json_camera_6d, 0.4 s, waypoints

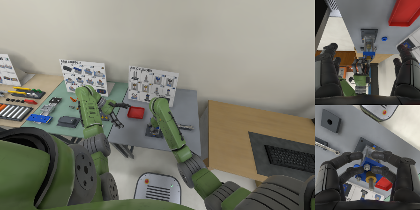R 6 152 749, 0 58 81, -93 30 -22, 15, tips 18 -16 131, 18 15 131, -18 15 130, -18 -16 130. L -217 71 745, 64 53 56, 15 -80 58, 126, tips 18 74 147, 18 -74 147, -18 -74 147, -18 74 147. Base. Camera 847, 0 -59 -81
{"right": {"position": [0.006, 0.152, 0.749], "rotation": [0.371, 0.755, -0.542, -0.929, 0.299, -0.218], "gripper": 0.015, "thumb": [0.018, -0.016, 0.131], "index": [0.018, 0.015, 0.131], "middle": [-0.018, 0.015, 0.130], "ring": [-0.018, -0.016, 0.130]}, "left": {"position": [-0.217, 0.071, 0.745], "rotation": [-0.757, 0.288, 0.587, 0.147, -0.801, 0.581], "gripper": 0.126, "thumb": [0.018, 0.074, 0.147], "index": [0.018, -0.074, 0.147], "middle": [-0.018, -0.074, 0.147], "ring": [-0.018, 0.074, 0.147]}, "base": [0.000, 0.000, 0.000]}

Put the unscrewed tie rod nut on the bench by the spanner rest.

{"right": {"position": [0.007, 0.152, 0.750], "rotation": [0.375, 0.753, -0.541, -0.927, 0.302, -0.222], "gripper": 0.004, "thumb": [0.018, -0.010, 0.131], "index": [0.018, 0.010, 0.131], "middle": [-0.018, 0.010, 0.130], "ring": [-0.018, -0.011, 0.130]}, "left": {"position": [-0.216, 0.071, 0.745], "rotation": [-0.757, 0.281, 0.589, 0.150, -0.803, 0.576], "gripper": 0.126, "thumb": [0.018, 0.074, 0.147], "index": [0.018, -0.074, 0.147], "middle": [-0.018, -0.074, 0.147], "ring": [-0.018, 0.074, 0.147]}, "base": [0.000, 0.000, 0.000]}
